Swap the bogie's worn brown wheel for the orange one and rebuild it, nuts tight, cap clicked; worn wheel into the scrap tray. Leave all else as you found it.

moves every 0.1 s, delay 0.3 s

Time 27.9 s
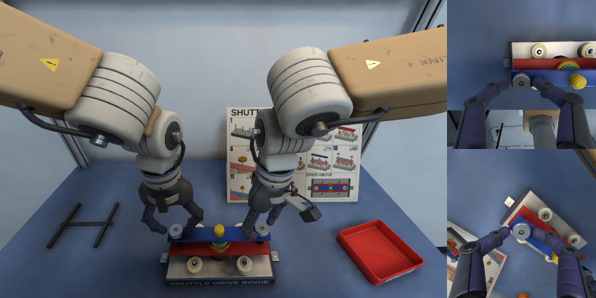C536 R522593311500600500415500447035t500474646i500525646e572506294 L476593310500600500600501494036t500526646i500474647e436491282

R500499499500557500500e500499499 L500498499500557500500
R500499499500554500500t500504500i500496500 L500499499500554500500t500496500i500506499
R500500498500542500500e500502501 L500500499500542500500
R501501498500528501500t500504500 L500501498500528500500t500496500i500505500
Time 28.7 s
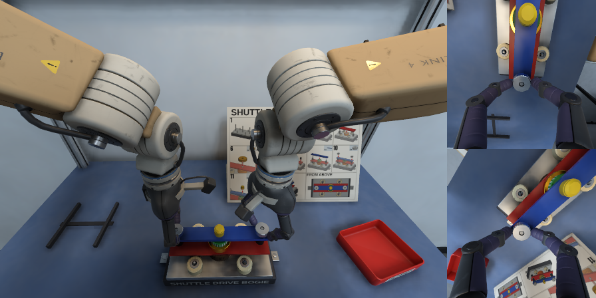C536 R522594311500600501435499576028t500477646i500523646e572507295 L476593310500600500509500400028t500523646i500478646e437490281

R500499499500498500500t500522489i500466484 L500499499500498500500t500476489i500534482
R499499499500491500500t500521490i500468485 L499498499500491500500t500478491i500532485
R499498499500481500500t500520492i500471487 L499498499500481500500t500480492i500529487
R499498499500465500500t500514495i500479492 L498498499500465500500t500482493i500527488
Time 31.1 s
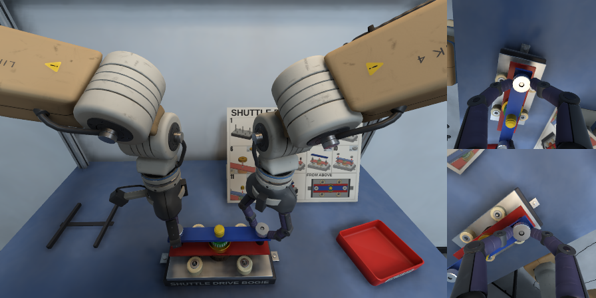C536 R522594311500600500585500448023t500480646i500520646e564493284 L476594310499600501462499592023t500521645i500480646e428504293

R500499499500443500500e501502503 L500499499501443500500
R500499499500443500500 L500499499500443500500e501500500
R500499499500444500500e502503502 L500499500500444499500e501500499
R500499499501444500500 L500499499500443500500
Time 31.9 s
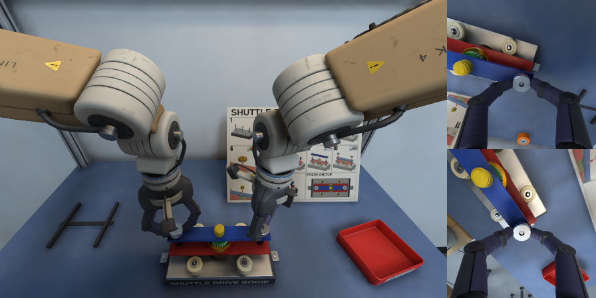C536 R522594311500600500549500587023t500480646i500520646e564492283 L476593310500600500409500458023t500520645i500480646e427506294

R500497499500543500500t500496499i500504499 L500497499500543500500t500504500i500496500e502492495
R500498499500554500500 L500498499500555500500
R501499499500557500500t500498500i500502500 L500499498500558500500
R501499499500556500500t500498501 L500499498500556500500i500498500
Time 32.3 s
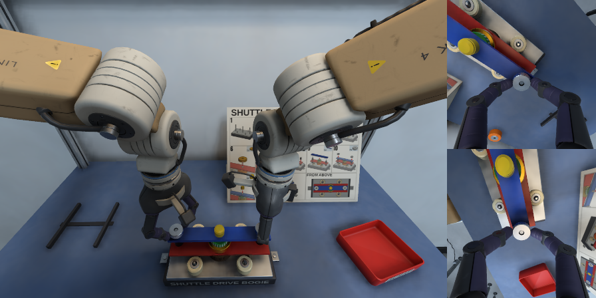C536 R522593311500600500532500595028t500478646i500522647e563491282 L476593310500600500419500441028t500523646i500478646e428506293

R500499498500557500500i500501501 L500499499500556500500t500501500e505492495
R500499498500557500500t500499500 L500498499500556500500
R500499498500556500500 L500498498500556501500
R500499499500556500500 L500499499500556501500
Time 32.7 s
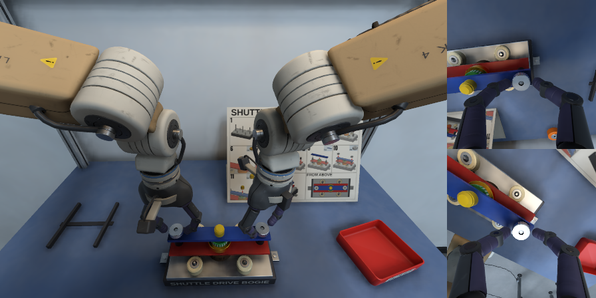C536 R522593311500600500589500545034t500475646i500525646e566494286 L476593310500600500401500517033t500526646i500475646e428502291

R500499499500557500500e502508506 L501499499500558500500e506492494
R500499499500557500500 L500499499500558500500
R500499499500556500500 L500498498500556500500
R500499499500557500500 L500498499500557500500
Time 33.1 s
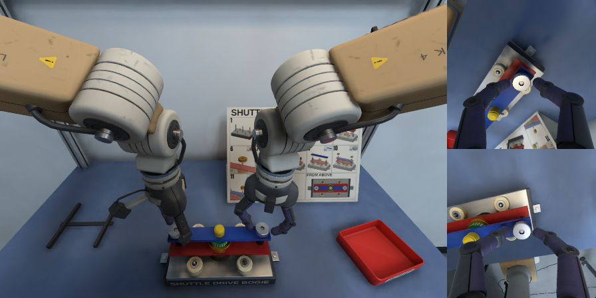C536 R522593311500600500594501467035t500474646i500526647e569498289 L476593310499600500443499582035t500526646i500474646e430499289

R500499499500557500500 L500499499500557500500e507493494
R500499499500557500500 L500499499500557500500
R500499498500557500500e501507505 L500499498500557500500
R500499498499557500500 L500499499500557500500
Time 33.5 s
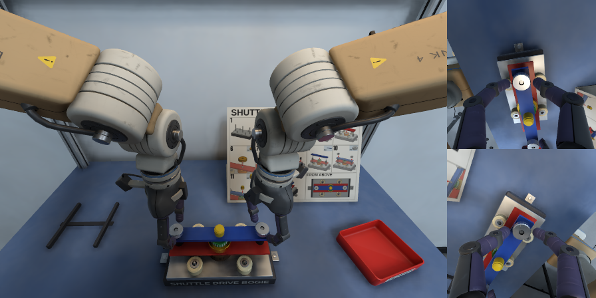C536 R522593311500600501541501409035t500474646i500526647e570501291 L476593310500600500521500598035t500526646i500474646e432496286

R500498499500556500500 L500499499500556500500
R500499499500556500500e501507504 L500498499500556500500e503498497
R500499499500556500500e500501500 L500498499500556500500
R500499498500556501500 L500499499500556500500e499502502
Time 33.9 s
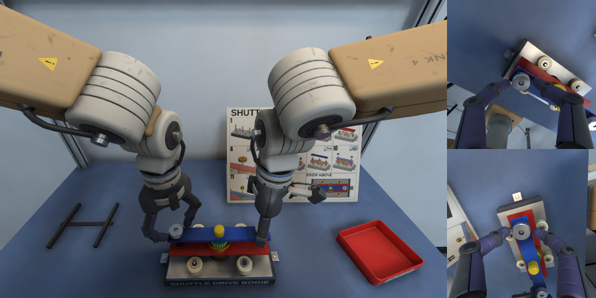C536 R522593311500600500461500408035t500474646i500526647e571505294 L476593310500600500586500551035t500526646i500474646e435493284

R500499498500557500500e500498499 L500499499500557500500
R500499499499558500500 L500499499500557500500e499501502
R500498499500558500500e499502501 L499498498500557500500
R500499499500557501500e500500500 L500499499500557500500e502499499
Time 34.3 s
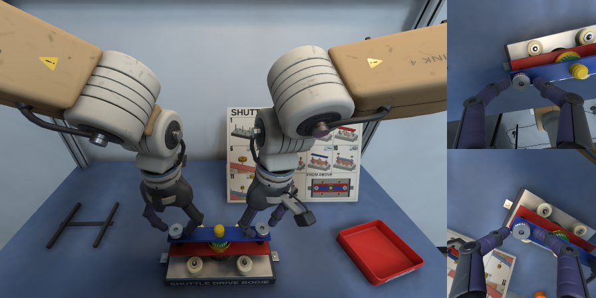C536 R522593311500600501407500464035t500474646i500526647e572506294 L476593310499600500597501475035t500526646i500474646e436491282

R500499498500554501500t500504500i500495500 L500499499500554500500t500495500i500504500
R501500499500542500500 L500500499500542500500
R501501499500527500500t500504500i500495500 L500501498500527500500t500495500i500504500
R500501499500514500500t500504500i500495500 L500500499500514500500t500495500i500504500
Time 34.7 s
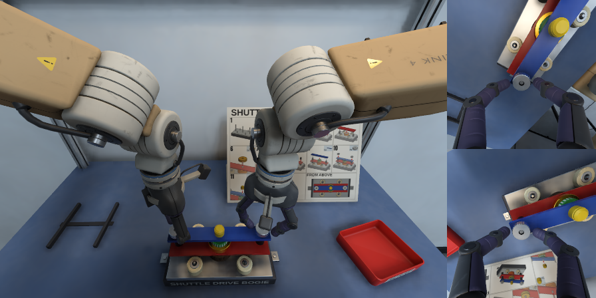C536 R522593311500600500410500543035t500474646i500526647e572506294 L476593310500600500548500412035t500526646i500474646e436491282

Rt500504500i500499500 L500499499t500501500i500504500
Rt500499500i500498499 Lt500501500i500504500
Rt500505498i500490496 Lt500493498i500507498
R500499499500498500500t500511496i500480493 L500499499500498500500t500486496i500516494
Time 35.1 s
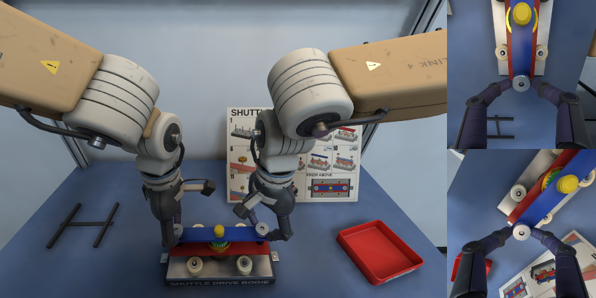C536 R522594311500600500437500578027t500478646i500522647e572508295 L476594310500600500505500400026t500521646i500478646e437490281

R500498499500491500500t500517494i500475490 L500499499500491500500t500482493i500523490
R500498498500480500500t500516494 L500499499500481500500
R500498498500465500500e498493496 L500499499501465500500t500483493i500523490
R500498498500452500500 L500498499501452500500
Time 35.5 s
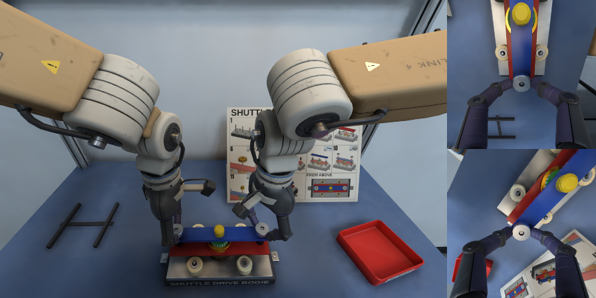C536 R522594311500600500437500578024t500479646i500520646e572508295 L476594310500600500506500400024t500521646i500480646e437490281

R500498498500445500500 L500498499500445500500
R500498499501443500500 L500499499500443500500
R500499499501443500500e496490494 L500499499501443500500e495507507
R500498498500444500500 L500499499501444500500
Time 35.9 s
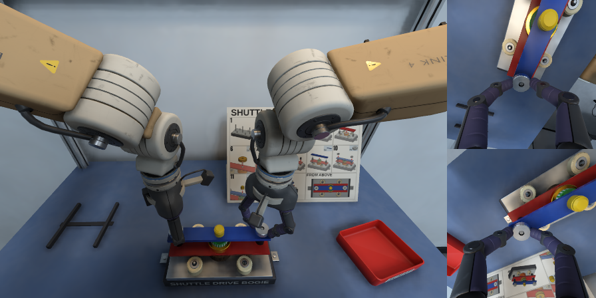C536 R522594311500600500409500542023t500480645i500519646e571506294 L476593310500600501549501413022t500520646i500481646e436492283

R500498498500443499500 L500498499500443499500
R500499499500444500500 L500499499500444499500
R500499499501443500500e495492494 L500499499500443500500e497507506
R500498499501443500500 L500499499500443500500
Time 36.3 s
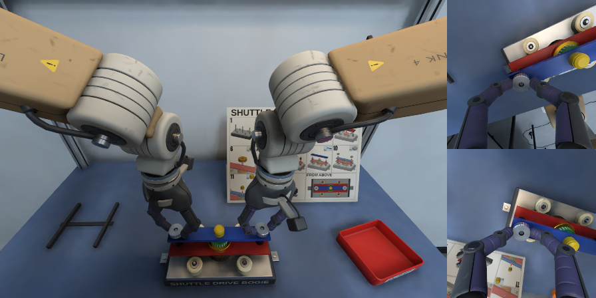C536 R522594311500600500407500463023t500480645i500519646e570502292 L476594310500600501597501475022t500520646i500480646e433495286

R500498498500444500500 L500499499500445500500
R500499499500444500500 L500499499500444500500
R500499499501443500500e493492492 L500499499500443500500
R500498499501444500500 L500499498500443500500
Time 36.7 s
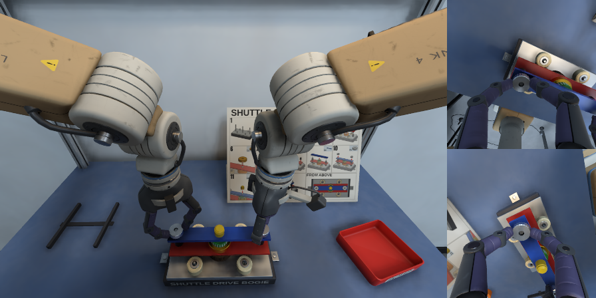C536 R522594311500600501462500407023t500480646i500519646e569498289 L476594310500600500585500553022t500520646i500480646e431498288

R500499499501443499500 L500499499500443500500e499507505
R500499499500443500500 L500499499500443500500
R500499499500443500500 L500499499500444500500
R500499499500444500500 L500499499500444500500
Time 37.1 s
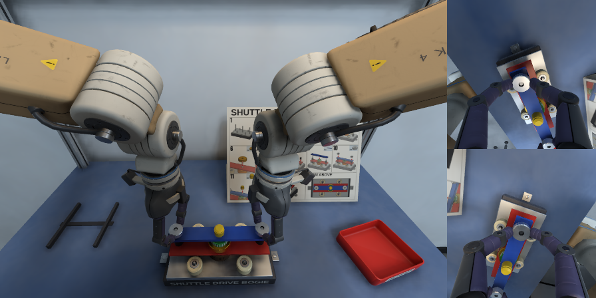C536 R522593311500600500540501408023t500480646i500519646e566495286 L476593310500600500521500598022t500520646i500480646e429501291

R500499499501443500500e497498497 L500499499500443500500
R500499499501443500500 L500499499500443500500e500507504
R500499499500444500500e500501501 L500499499500443500500e502499500
R500499499500444500500 L500499499501444500500
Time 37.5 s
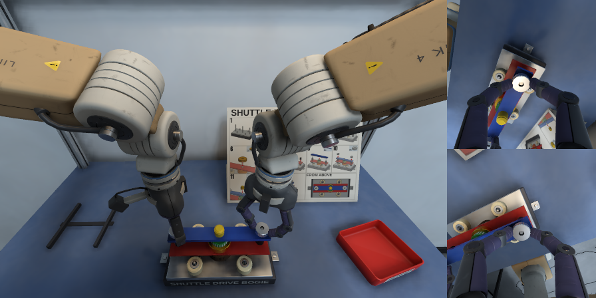C536 R522594311500600500594500466023t500480645i500519646e564492284 L476594310500600500444500583022t500519646i500480646e428505293

R500499499500443500500e502503503 L500499499501443500500e501502501
R500499499500443500500 L500499499500444500500e501499499
R500499499500443500500e501503502 L500499499500443499500
R500499499501447500500t500512496i500482494 L500499499500446500500t500487496i500518494
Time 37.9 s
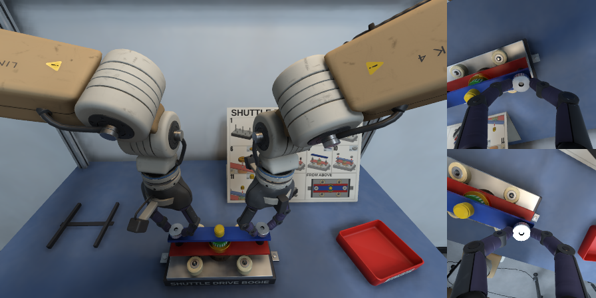C536 R522594311500600500590500544023t500480645i500519646e563492283 L476594310500600500401500516022t500520646i500480646e427506294

R500497499500466500500t500504499i500494499 L500497499500465500500t500496499i500506499
R500496498500490500500t500499500i500501500 L500496499500491500500t500501500i500499500
R500496499500520500500t500497500i500503500 L500497499500520500500t500503500i500497500
R500497499500543500500t500496499i500504499 L500497499500543500500t500504499i500496499e502491496
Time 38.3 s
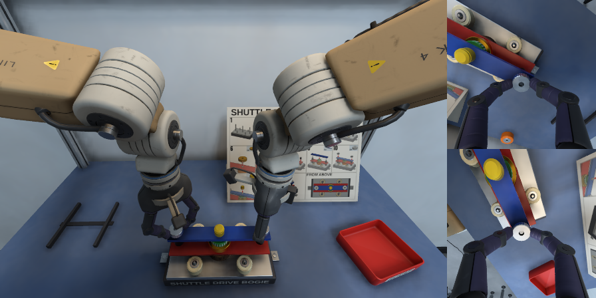C536 R522593311500600501531500595023t500480645i500519646e564492283 L476593310500600500419500441022t500520646i500480646e427507294

R500499499500554500500 L501498498500554500500
R500499498500557500500t500498500 L500498498500557500500
R500499498500556500500i500502500 L500499499500556500500t500502500i500498500
R500499499500557500500t500499501 L500499499500557500500i500499501e504492494
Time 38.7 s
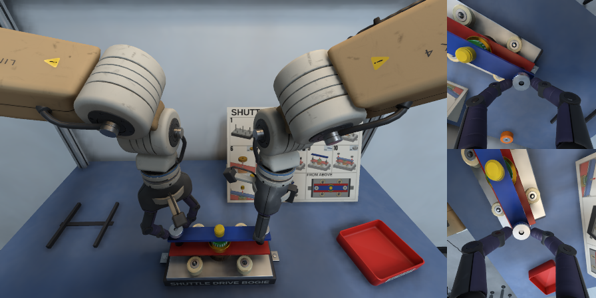C536 R522593311500600500548500588029t500477646i500522647e564492283 L476593310500600500410500457029t500523646i500477646e428506293

R500499499500557500500 L500499499500557500500i500499501
R500499498500557500500 L500499498500557500500
R500498499500556500500e504507506 L500498499500556500500
R501499499500556500500 L500499499500557501500
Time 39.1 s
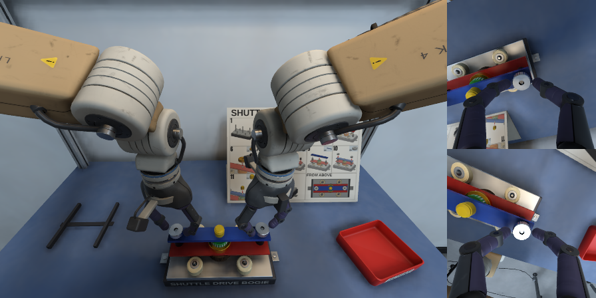C536 R522593311500600500597500526034t500474646i500525646e567496287 L476593310500600500406500535034t500526645i500475646e428502291

R501499499500556500500 L500499499500556500500e507491494
R500499499500556500500 L500499499500555500500
R500499499500556500500 L500498499501556500500
R500499498500557500500t500499500 L500498498501557500500
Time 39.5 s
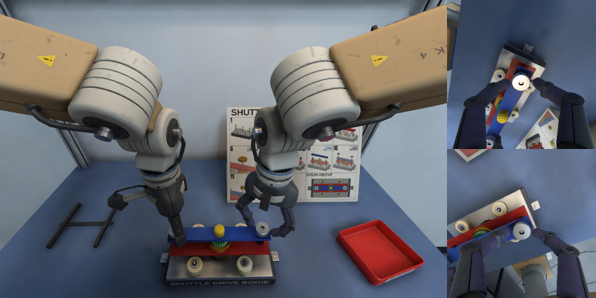C536 R522593311500600500585500447034t500474646i500525646e569499289 L476593310500600500463500593035t500526645i500474647e430499289

R500499498500557500500e502508505 L500499498500557500500
R500499499500556500500 L500499499500557500500
R500499499500556500500 L500499499500556500500e508493493
R500499499500557500500 L500498499500556500500
